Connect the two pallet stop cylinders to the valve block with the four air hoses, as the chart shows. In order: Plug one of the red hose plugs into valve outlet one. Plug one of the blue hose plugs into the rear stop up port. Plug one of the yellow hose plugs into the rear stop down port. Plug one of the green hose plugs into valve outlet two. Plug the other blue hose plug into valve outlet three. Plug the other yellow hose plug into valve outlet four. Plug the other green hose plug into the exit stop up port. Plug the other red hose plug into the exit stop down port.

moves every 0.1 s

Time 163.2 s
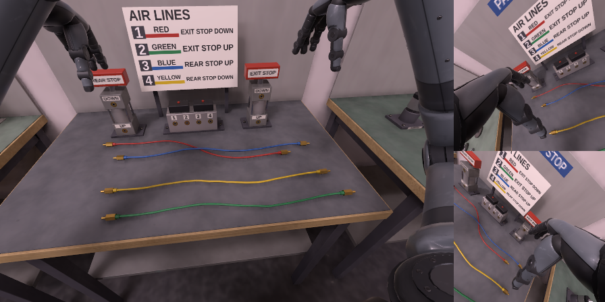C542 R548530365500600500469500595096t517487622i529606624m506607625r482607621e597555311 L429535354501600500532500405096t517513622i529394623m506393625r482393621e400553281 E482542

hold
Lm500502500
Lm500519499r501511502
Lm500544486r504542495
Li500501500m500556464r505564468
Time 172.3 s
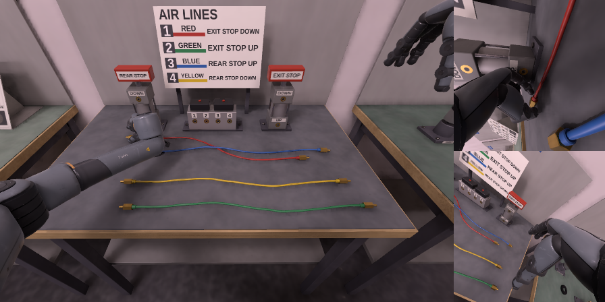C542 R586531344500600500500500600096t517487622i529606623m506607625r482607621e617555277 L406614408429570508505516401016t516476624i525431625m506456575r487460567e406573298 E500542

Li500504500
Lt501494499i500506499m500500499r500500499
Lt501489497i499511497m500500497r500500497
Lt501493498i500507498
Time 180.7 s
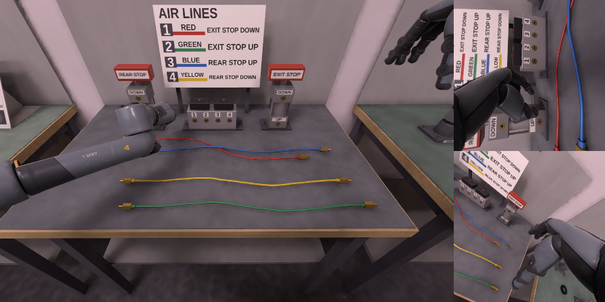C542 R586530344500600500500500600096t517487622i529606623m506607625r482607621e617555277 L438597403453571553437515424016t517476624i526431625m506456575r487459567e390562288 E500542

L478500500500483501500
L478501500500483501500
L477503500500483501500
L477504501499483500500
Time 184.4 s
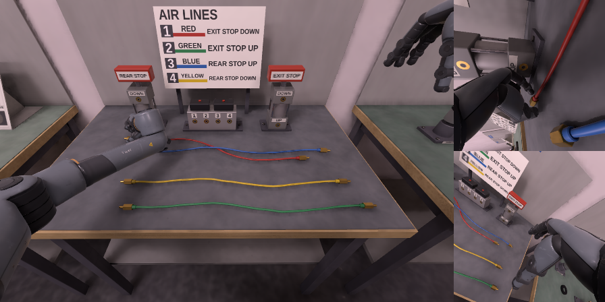C542 R586531344500600500500500600096t517487622i529606623m506607625r482607621e617555277 L405614406429571498514511402017t517476624i526431625m506456575r487459567e408572299 E500542

hold
Li500501500
hold
Li500501499
L500503500t500499500i500503499
L500504500i500502500
L501505500i500503500
Lt500499500
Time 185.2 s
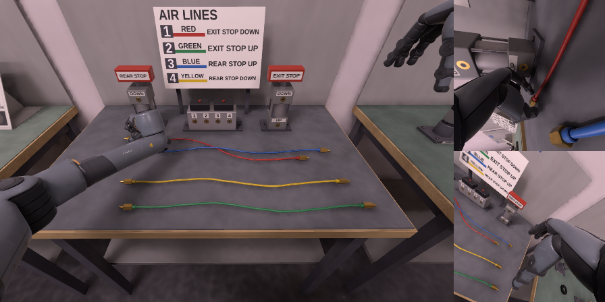C542 R586531344500600500500500600096t517487622i529606623m506607625r482607621e617555277 L405614406429571499514512402016t517476624i525431625m506456575r487459567e408573300 E500542

Lt500497500i500504500
Li500503499
L500505499t500494499i499508498m500500499r500500498
Lt501489498i499513497m500500497r500500497
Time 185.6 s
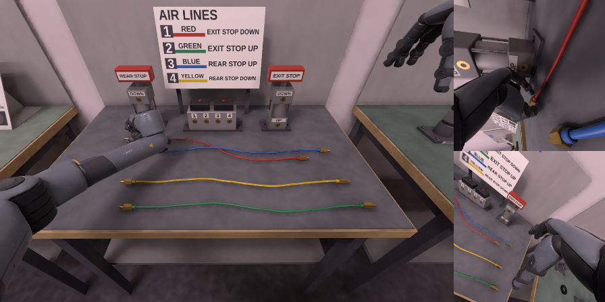C542 R586531344500600500500500600096t517487622i529606623m506607625r482607621e617555277 L405614406429571499514513402012t517473623i525432625m506456575r487459567e408573300 E500542

Lt501488497i499514496
Li499511497m500500497r500500497
Lt501492498i499510497m500500497r500500497
Lt501493498m500500497
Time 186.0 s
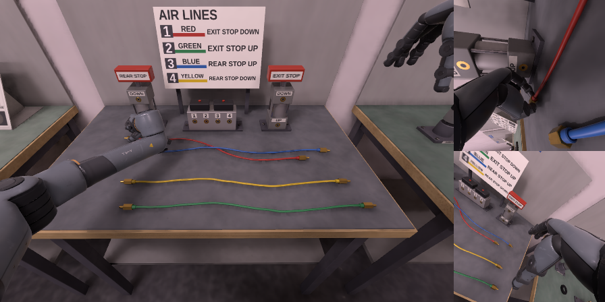C542 R586531344500600500500500600096t517487622i529606623m506607625r482607621e617555277 L405614406429571499514512402002t517466622i525439624m506456571r487459563e408573300 E500542

Lm500500497r500500497
Lt501492498i499510497m500500497
R499500501 L499505499t502493498i499511497m500500497r500500497
Lm500500497r500499497
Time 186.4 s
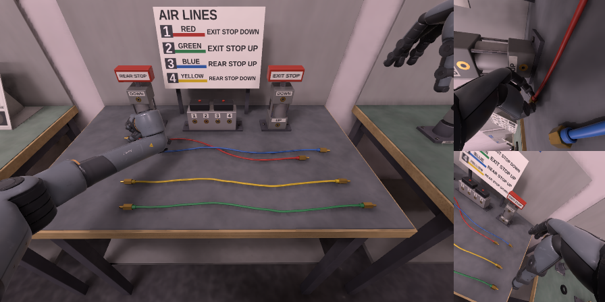C542 R586531344500600500500500600096t517487622i529606623m506607625r482607621e616555277 L405614406429571499514512402002t516465622i525439624m506456567r487459560e408573300 E500542

Lt502492498m500500497
Li499511496
L499504498i499512496m500499498r500499499
L498502498
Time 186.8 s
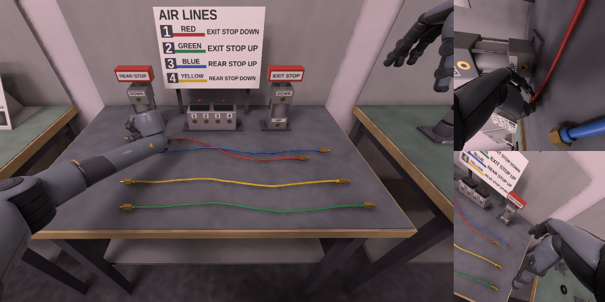C542 R586531344500600500500500600096t517487622i529606623m506607625r482607621e617555277 L405614406429571499514512402002t516466622i525439624m506455564r487458557e408573299 E500542

L498499499
L498495499
L500492499t502492498i499508498
L501492499t502496499i500502500
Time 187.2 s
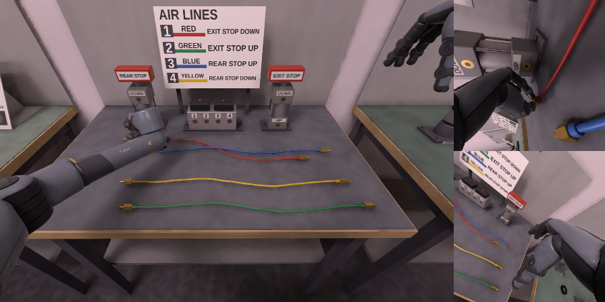C542 R586531344500600500500500600096t517487622i529606623m506607625r482607621e617555277 L405612405430571498514511402000t517462622i524446622m506455563r486458557e407572299 E500542

L500492499t501499500i500499501m500500501
L499492499i500499501r500500501
L499494500t500499500i500501499
L500497500t499504502i500498502m500501511r500502510
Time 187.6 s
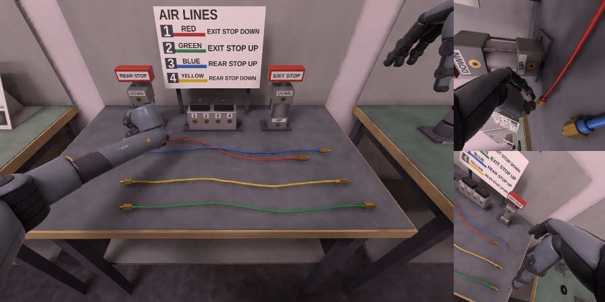C542 R586531344500600500500500600096t517487622i529606623m506607625r482607621e617555277 L404609405430571498514511402000t518461622i524446623m506455564r487458558e406571299 E500542

Lt499501502i500500502
Lt499500502
Lt500496500i500505500
Lt500495500i499505500
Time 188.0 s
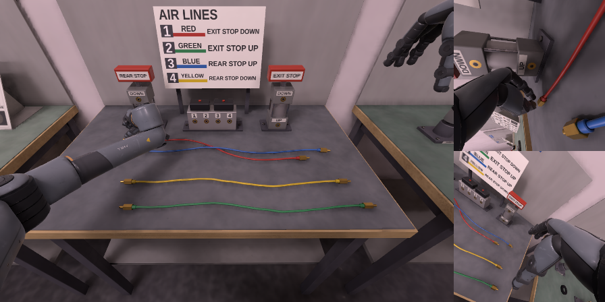C542 R586531344500600500500500600096t517487622i529606623m506607625r482607621e617555277 L404609405430571498514511402000t517461624i524446625m506456575r487460567e406571299 E500542

L500499500t500496499i499505498 E502501
Lt501492497i499509496m500500498r500500498 E517503
Lt502487495i499514494m500500497r500500497 E544507
Lt502487496 E577512
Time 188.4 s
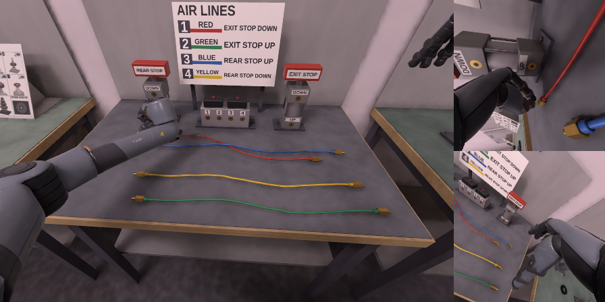C543 R598531334500600500510500599096t517487622i529606623m506607625r482607621e621555264 L424608414430571506504511401000t516458623i524450624m506456573r487460565e414570309 E506543

Lt502488496m500500497r500500497 E608517
Lm500500497r500500497 E630521
Lm500500497r500500497 E640523
Lm500500497r500500497 E638523
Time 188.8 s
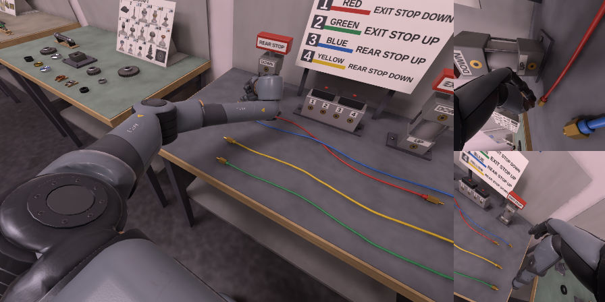C548 R637529268500600500561500579096t517487622i529606623m506607625r482607621e620553196 L532607428443571542451511414000t515458623i524450624m506456569r487460561e468569343 E538548

Lm500500497r500500497 E622520
Lm500500497 E595515
Lm500500497r500499497 E560510
Lm500500497
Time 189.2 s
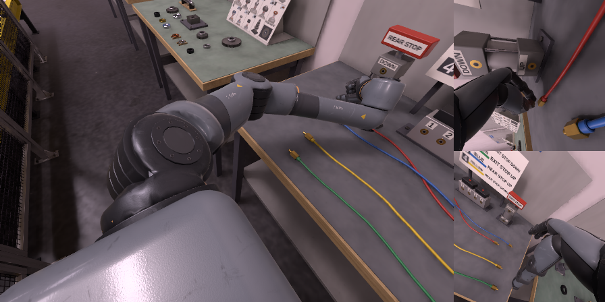C552 R640528213500600500587500549096t517487622i529606623m506607625r482607621e597552153 L605606401464571561421511440000t515458623i524450624m506456566r487459558e513568348 E561552

hold
Lm500499498r500499499
Lr500499499
hold
Lr500499500
hold
L499499499t502491497i499509496m500501502r500500502
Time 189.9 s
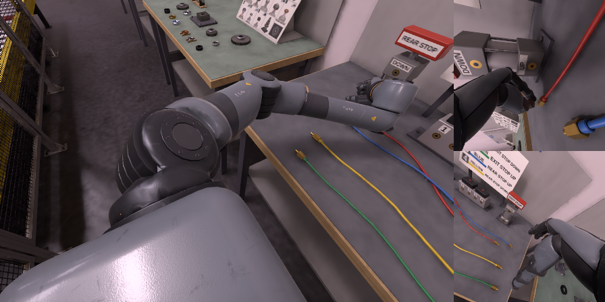C552 R639528209500600500588500547096t517487622i529606623m506607625r482607621e595552151 L609606398465571561420511442000t515458623i524450624m506455563r486457556e516568347 E562552

L497496498499501499500t502497499i500503499m500501507r500501505
L494492498497502499500t502507500i501492500r500503507
L490488498495502498500t501503501i500496501m500502508r500502508
L487482497493502497500t501507500i501492500m500500506r500501506e480489513
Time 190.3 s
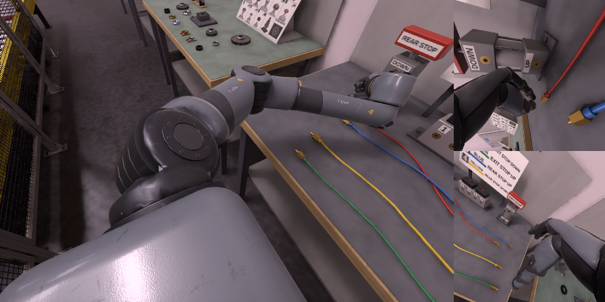C552 R639528209500600500588500547096t517487622i529606623m506607625r482607621e595552151 L606602397469575558418510443000t517462623i524445625m506457572r487460564e511566350 E562552

L484477495491503497500t500503500i500497500
L481474493489504496500t501508500i501493500
L476474490488505496500t500502500i500497500
L473475487488504496500t500506500i501494500
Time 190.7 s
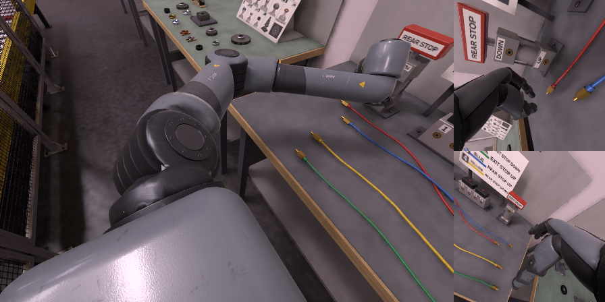C552 R639527209500600500588500547096t517487622i529606623m506607625r482607621e595552151 L597591394478585547415507448003t517468623i525440625m506456575r487460567e498560356 E562552

L470478485489503496500t500501500i500499500
L468481484489502496500t500507500i501493500e462483507
L467484483489501496500t500502500i500498500
L466485483490500496500t500507500i501493500
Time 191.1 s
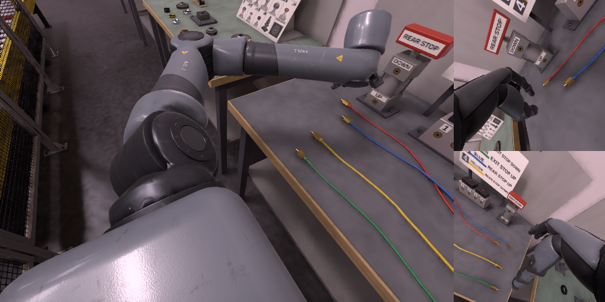C552 R639527209500600500588500547096t517487622i529606623m506607625r482607621e595551151 L583583386485593534414505450010t517472623i525435625m506456575r487460567e481553359 E562552

L466487483490500496500t500502500i500499500
L466487483490500497500t500507500i501494500
L465487483490501497500t500501500i500499500
L465488482490501496500t500507500i501493500
